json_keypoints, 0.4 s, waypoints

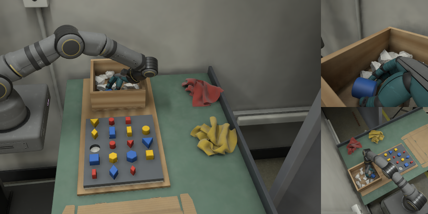R 416 158 61, -59 -28 -76, -31 94 -11, 30, tips 13 17 105, 18 59 105, 4 60 105. Base. Camera 421 -851 897, 15 72 -67, 99 -16 5
{"arm": {"points": [486.3, 192.4, 151.6, 423.4, 134.7, 63.6, 407.9, 181.7, 57.9], "thumb": [12.6, 17.4, 104.6], "index": [18.3, 59.3, 105.4], "middle": [3.6, 60.3, 105.4]}, "base": [0.0, 0.0, 0.000]}

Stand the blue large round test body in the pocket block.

{"arm": {"points": [477.5, 185.7, 220.2, 426.5, 138.6, 120.8, 413.9, 171.2, 118.0], "thumb": [13.8, 29.0, 102.6], "index": [17.8, 51.1, 103.6], "middle": [3.6, 56.7, 104.4]}}
